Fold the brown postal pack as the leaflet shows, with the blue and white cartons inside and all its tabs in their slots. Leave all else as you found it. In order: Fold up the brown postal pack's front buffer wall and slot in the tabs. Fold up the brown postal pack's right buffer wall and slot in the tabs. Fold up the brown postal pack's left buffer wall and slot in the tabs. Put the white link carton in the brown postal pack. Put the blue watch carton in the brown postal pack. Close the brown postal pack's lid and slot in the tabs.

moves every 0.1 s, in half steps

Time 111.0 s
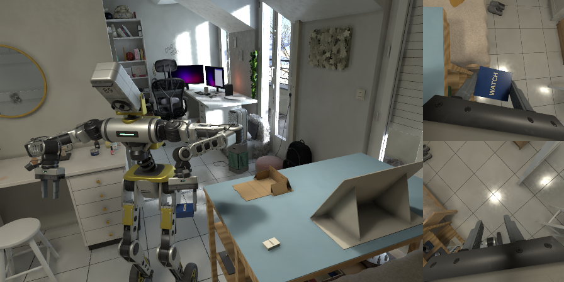C521 R315648495492595468403500523045e270613562 L464650459500589454400500499066e520599530

B453504418
B452504416
B451504416
B451504417
B452504417
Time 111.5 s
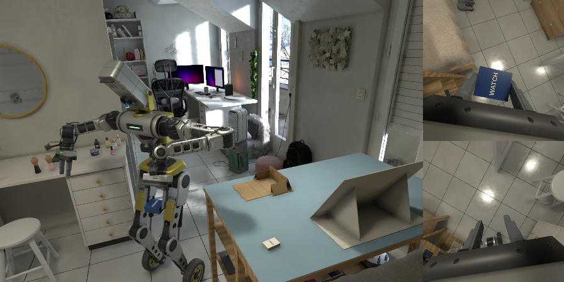C521 R303648550483595472415500553045e281613627 L433650468486589456405500530066e509599519

B453503418
B454503420
B455503422
B457503425
B459503428
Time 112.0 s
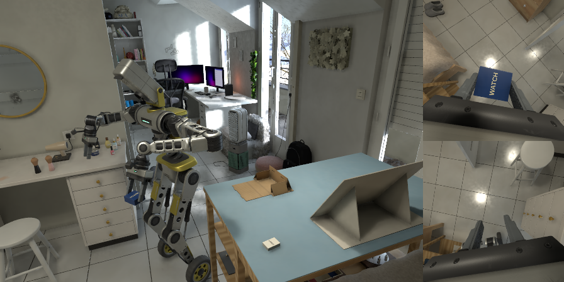C521 R308648603475595479435500576045e310613683 L408650486473589462418500558066e495599511

R501500498 B461503432
B463502437
B466501442
B469501446
B472501452
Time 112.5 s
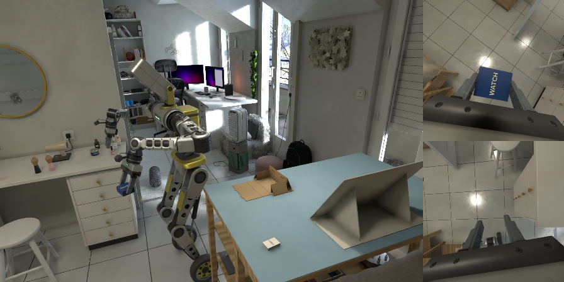C521 R324648641471595485454500589045e344613719 L393650505465589470434500575066e483599509

L501500498 B476501458
B479501464
B483501471
R499500497 B487500477
L503500499 B491500484
